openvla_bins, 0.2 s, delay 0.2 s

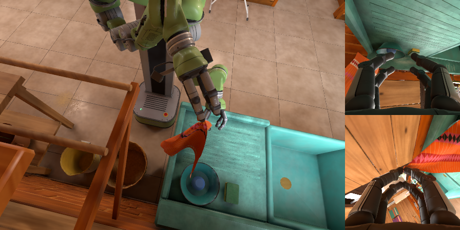R 83 -6 380, 39 92 8, 4 -10 99, 0, tips 19 -5 148, 18 10 148, -18 5 147, -18 -5 147. L 206 57 820, 0 95 32, 99 -3 11, 35, tips 18 25 147, 18 -26 147, -18 -26 147, -18 26 147. Camera 938, 6 -40 -91

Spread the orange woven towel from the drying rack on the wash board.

126 126 130 133 125 129 0 128 128 128 128 128 128 128 128 128 128 128 128 128 128 128 128 128 128 72 128 128 128 128 128 128 128 128 128 128 128 128
